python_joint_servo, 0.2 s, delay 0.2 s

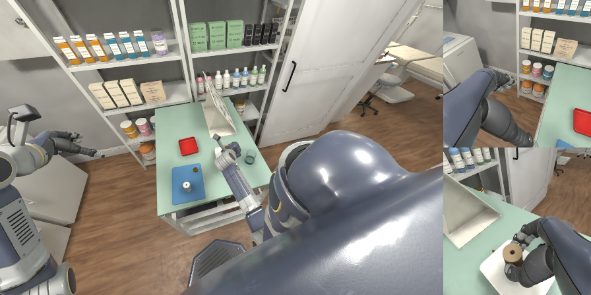R joints 42 -4 -32 97 -40 -57 105, 480 -362 115, 63 -1 -78, -1 -100 0, 26, tips 15 25 124, 24 66 125, 6 66 125, -10 40 60, -21 40 54. L joints 21 48 -30 108 26 -95 59, 560 113 411, 24 -54 -81, -93 -35 -4, 96, tips 15 12 123, 21 -106 124, 4 -106 125, -13 -107 122, -28 -104 102. Torso joints 765. Base. Head -36 52. Camera 94 -45 759, 50 -37 -79, -59 -81 0
right.servo_j([0.727, -0.070, -0.554, 1.698, -0.698, -0.988, 1.828])
right.gripper.move(0.026)
right.move_thumb(0.015, 0.025, 0.124)
right.move_index(0.024, 0.066, 0.125)
right.move_middle(0.006, 0.066, 0.125)
right.move_ring(-0.010, 0.040, 0.060)
right.move_little(-0.021, 0.040, 0.054)
left.servo_j([0.370, 0.839, -0.518, 1.883, 0.451, -1.657, 1.024])
left.gripper.move(0.096)
left.move_thumb(0.015, 0.012, 0.123)
left.move_index(0.021, -0.106, 0.124)
left.move_middle(0.004, -0.106, 0.125)
left.move_ring(-0.013, -0.107, 0.122)
left.move_little(-0.028, -0.104, 0.102)
torso.move(0.765)
base.move(0.000, 0.000, 0.000)
head.move(-0.634, 0.902)

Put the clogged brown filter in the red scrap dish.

right.servo_j([0.655, 0.073, -0.604, 1.755, -0.608, -1.183, 1.773])
right.gripper.move(0.011)
right.move_thumb(0.016, 0.038, 0.121)
right.move_index(0.023, 0.059, 0.124)
right.move_middle(0.006, 0.059, 0.123)
right.move_ring(-0.010, 0.041, 0.057)
right.move_little(-0.021, 0.040, 0.052)
left.servo_j([0.370, 0.840, -0.518, 1.880, 0.451, -1.656, 1.024])
head.move(-0.634, 0.900)
